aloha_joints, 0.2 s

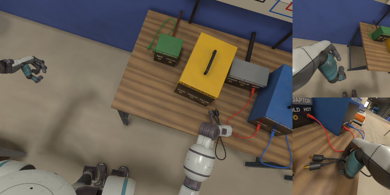R joints -3 32 22 105 -1 -86 84, 452 -693 12, 22 -2 -98, -5 -100 1, 0, tips 25 46 133, 28 65 135, 9 56 79. L joints 23 53 0 116 77 -88 50, 542 319 268, -28 -61 -74, -91 -7 40, 13, tips 24 -35 133, 26 -82 135, 9 -55 93. Torso joints 559. Base. Camera 195 -239 1381, 27 1 -96, 14 -99 3
[0.394, 0.924, -0.004, 2.029, 1.349, -1.542, 0.878, 0.11, 0.024, -0.035, 0.133, 0.026, -0.082, 0.135, 0.009, -0.055, 0.093, -0.049, 0.556, 0.387, 1.836, -0.016, -1.500, 1.467, 0.00, 0.025, 0.046, 0.133, 0.028, 0.065, 0.135, 0.009, 0.056, 0.079, 0.559, 0.000, 0.000, 0.000]

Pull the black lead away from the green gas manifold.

[0.393, 0.924, -0.003, 2.029, 1.350, -1.542, 0.878, 0.11, 0.024, -0.035, 0.133, 0.026, -0.082, 0.135, 0.009, -0.055, 0.093, -0.037, 0.556, 0.376, 1.827, -0.024, -1.505, 1.467, 0.00, 0.027, 0.065, 0.122, 0.032, 0.046, 0.122, 0.009, 0.056, 0.079, 0.559, 0.000, 0.000, 0.000]
